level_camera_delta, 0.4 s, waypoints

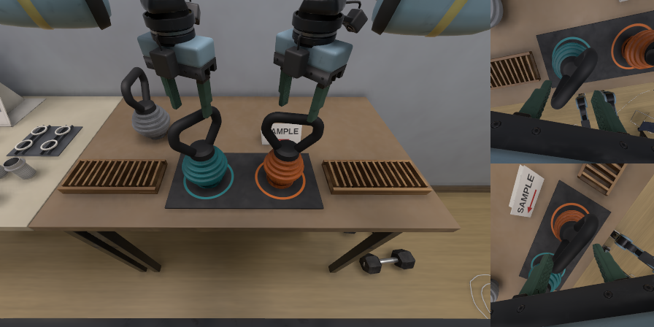R 105 225 337, 2 100 0, 66 -1 -75, 63. L -108 223 337, 0 100 0, 91 0 -40, 62. Base. Head 0 50. Camera 1251, 0 77 64, 100 0 0

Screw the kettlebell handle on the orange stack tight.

R500500500499391500500 L500500499500392500500 B500500500
